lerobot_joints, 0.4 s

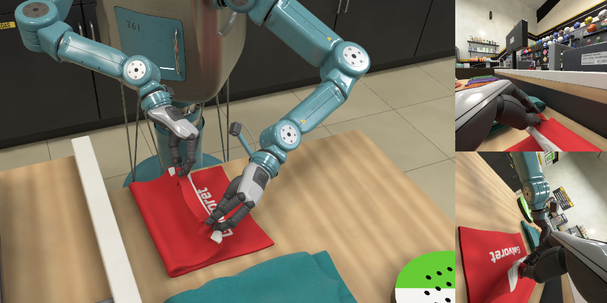R joints 91 -12 -97 77 -143 41 -148, 488 260 863, 38 16 -91, 23 94 26, 0, tips 16 36 125, 21 51 126, 5 51 126. L joints 16 67 -19 104 14 -16 99, 594 381 864, 57 -51 -64, -81 -47 -35, 0, tips 15 -38 125, 22 -51 126, 3 -49 126. Torso joints 219. Camera 1163 611 1561, -71 -26 -65, -38 93 4
{"right_j1.pos": 90.6, "right_j2.pos": -11.9, "right_j3.pos": -97.0, "right_j4.pos": 77.3, "right_j5.pos": -143.0, "right_j6.pos": 41.0, "right_j7.pos": -147.7, "right_grip.pos": 0, "right_thumb_x.pos": 16.4, "right_thumb_y.pos": 35.8, "right_thumb_z.pos": 125.2, "right_index_x.pos": 21.5, "right_index_y.pos": 51.1, "right_index_z.pos": 125.9, "right_middle_x.pos": 4.8, "right_middle_y.pos": 51.4, "right_middle_z.pos": 126.2, "left_j1.pos": 15.8, "left_j2.pos": 66.5, "left_j3.pos": -18.8, "left_j4.pos": 103.9, "left_j5.pos": 13.7, "left_j6.pos": -16.0, "left_j7.pos": 98.8, "left_grip.pos": 0, "left_thumb_x.pos": 14.9, "left_thumb_y.pos": -37.8, "left_thumb_z.pos": 125.3, "left_index_x.pos": 21.9, "left_index_y.pos": -51.4, "left_index_z.pos": 126.0, "left_middle_x.pos": 3.1, "left_middle_y.pos": -48.6, "left_middle_z.pos": 125.7, "t1.pos": 218.9}

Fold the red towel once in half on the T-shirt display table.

{"right_j1.pos": 83.5, "right_j2.pos": -17.4, "right_j3.pos": -96.2, "right_j4.pos": 74.0, "right_j5.pos": -150.1, "right_j6.pos": 43.8, "right_j7.pos": -149.9, "right_grip.pos": 0, "right_thumb_x.pos": 21.0, "right_thumb_y.pos": 76.9, "right_thumb_z.pos": 102.6, "right_index_x.pos": 17.8, "right_index_y.pos": 22.7, "right_index_z.pos": 110.7, "right_middle_x.pos": 4.9, "right_middle_y.pos": 37.2, "right_middle_z.pos": 117.9, "left_j1.pos": -0.1, "left_j2.pos": 62.5, "left_j3.pos": -5.4, "left_j4.pos": 100.6, "left_j5.pos": 8.4, "left_j6.pos": -4.9, "left_j7.pos": 100.8, "left_grip.pos": 0, "left_thumb_x.pos": 20.2, "left_thumb_y.pos": -79.7, "left_thumb_z.pos": 102.8, "left_index_x.pos": 17.9, "left_index_y.pos": -23.7, "left_index_z.pos": 111.4, "left_middle_x.pos": 5.5, "left_middle_y.pos": -35.2, "left_middle_z.pos": 117.7, "t1.pos": 219.9}
